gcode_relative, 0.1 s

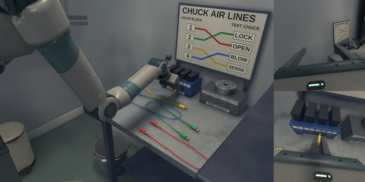R 745 -234 47, 68 1 -73, 1 -100 0, 14. L 590 321 365, 84 -54 -7, -54 -84 -2, 128. Base. Camera -136 -795 629, 62 61 -50, 69 -72 -2

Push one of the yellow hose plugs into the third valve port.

T1 G91 G1 X-2.0 Y0.1 Z1.8 A0.0 B0.0 C0.0 S0.2
M100 (base) 0.4 0.0 0.0
